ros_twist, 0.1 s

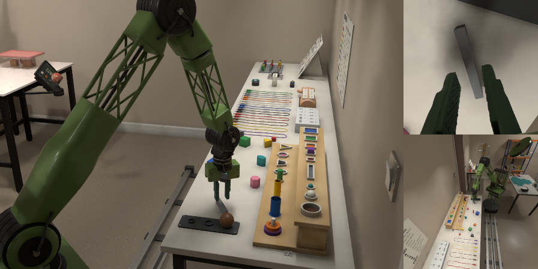R 709 -15 43, 0 0 -100, -93 38 0, 27. Base. Camera -154 -983 826, 58 72 -38, 78 -63 0

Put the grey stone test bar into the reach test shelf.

twist: {linear: {x: -0.001, y: 0.001, z: -0.026}, angular: {x: 0.00, y: 0.00, z: 0.00}}
gripper: {position: 0.027}
cmd_vel: {linear: {x: 0.000, y: 0.000}, angular: {z: 0.00}}
